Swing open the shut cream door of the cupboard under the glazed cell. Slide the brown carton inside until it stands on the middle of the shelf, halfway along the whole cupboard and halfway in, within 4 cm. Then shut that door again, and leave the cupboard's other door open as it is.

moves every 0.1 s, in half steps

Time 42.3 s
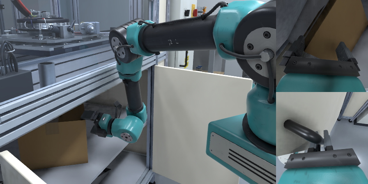C517 R618597531419559507508499600014 L451607502410502543525584548094

L495530428538488468500
L493530427536486469500
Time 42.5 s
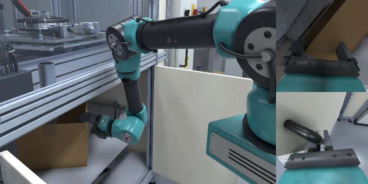C517 R618597531419559507508499600014 L451606495409502541527576559094

L492532428533486472500
L494534439527488473500
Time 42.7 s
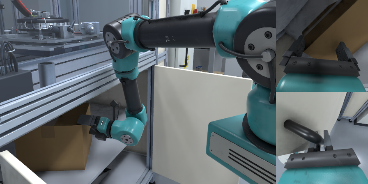C517 R618597531419559507508499600014 L451605491408501538528572564094

L495536455523490475500
L497538466
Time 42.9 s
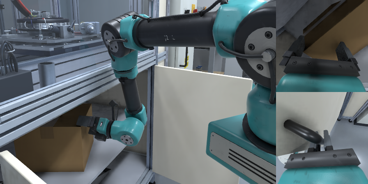C517 R618597531419559507508499600014 L450604488407501537528568568094

hold
L498540479512494479500
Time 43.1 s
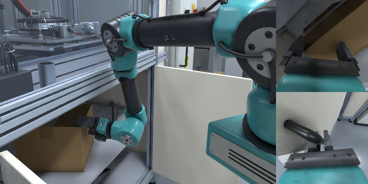C517 R618597531419559507508499600014 L450604488407502537528568568094

hold
R492502501 L500538480
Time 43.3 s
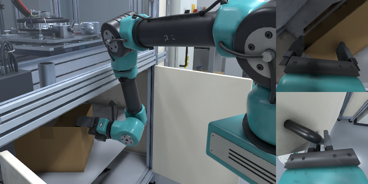C517 R618597531419559507508499600014 L450604488407502536528568568094

R484502491 L499526484508496486500
R476502478499502502500 L503510490504498491500
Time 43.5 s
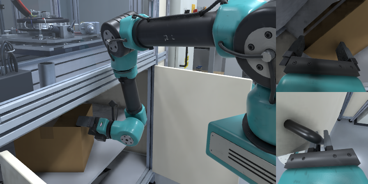C517 R617597529420559507508499600014 L450604487407502536527569567094

R460502459499504502500 L517490493505498493500
R443500442499504502500 L539472491501498496500
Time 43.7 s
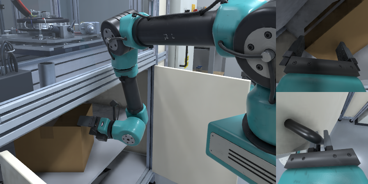C517 R613597524420559509510499599014 L453603486407503536528569566094

R427502431497506500500 L567460482498500489500
R419502428498506499500 L586462465496504478500
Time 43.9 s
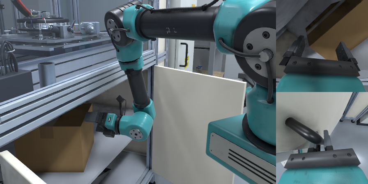C517 R606597516420559512514499599013 L461599484407508537532569565094

R415502430497506500500 L581468455496506470500
R412502435499506502500 L566472452497508466500
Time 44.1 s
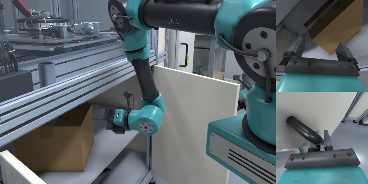C517 R598597508420559514517499599014 L470595479410519539542566563094

R408500437499508502500 L552474451499510463500
R406500443499508502500 L542476454501510464500
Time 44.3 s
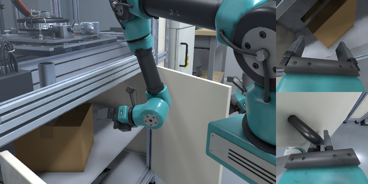C517 R588597501421559517520499598014 L475592474415531543553559561094

R402500448499506502500 L534478453501510464500
R402498452499508502500 L529478452502508462500
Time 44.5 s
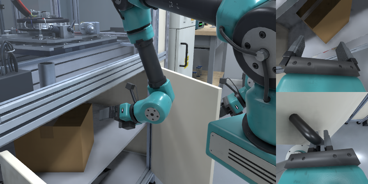C517 R578597496422559519524499597014 L479590468422542546563550559094

R396498456499508502500 L524476449502508462500
R396498460499506502500 L521474446501508464500
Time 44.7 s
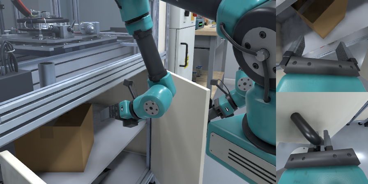C517 R570597492422559522526499597013 L481588464428550548569543559094

R396498467499508502500 L519468442501508464500
R393498471500508500500 L515460437502508462500
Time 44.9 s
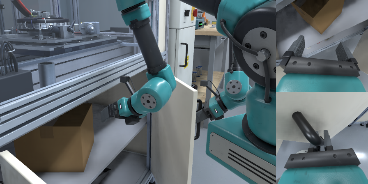C517 R557597487423559525530499595014 L484584456439560551577530556094

R393498478500508500500 L507448431506510465500
R392500482500508500500 L496436426506512470500
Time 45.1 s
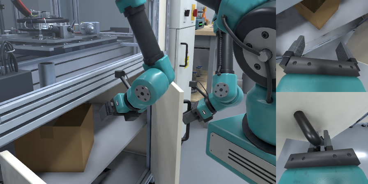C517 R548597485424559527533499595014 L484579451447565554581521554094

R393500488500508500500 L486434436508514481500
R394500493500506500500 L479440453510512493500
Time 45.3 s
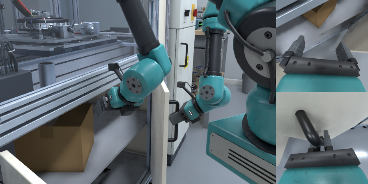C517 R533597483425559530537500593014 L483570442456567560586512550094

R394500498500506500500 L481456472510508500500
R394500503500508500500 L486474485506506502500
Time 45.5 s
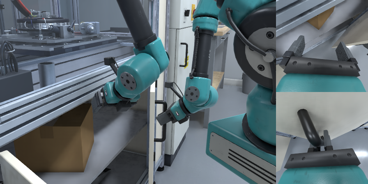C517 R522597483426559532540500592014 L481566440457565563587511548094

R398500508500508500500 L492490494
R407500510500506500500 L497496500502500501500
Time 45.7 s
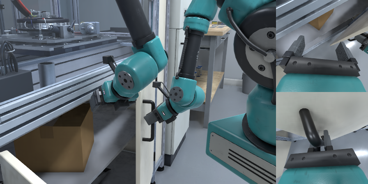C517 R513597484427559534542500591014 L480565439458564564588511547094

R426500511500504503500
R447500509499504502500 L500500500
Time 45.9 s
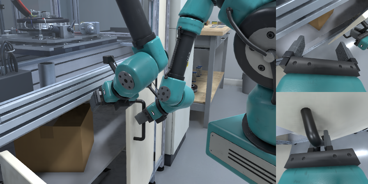C517 R503597485428559537545500589014 L480565439457564564587511547094

R460500508
R464500506500500500500
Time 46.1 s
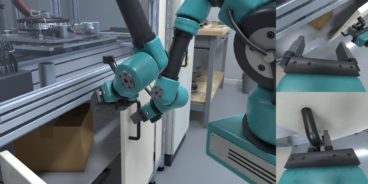C517 R500597486429559537546500589014 L480565439457564564587511548094

R464500509502502501500
R464500509
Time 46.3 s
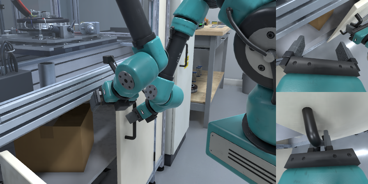C517 R495597488429559539547500588014 L480565439457564564587511548094

R466500510500500500500
R470500508500500500500
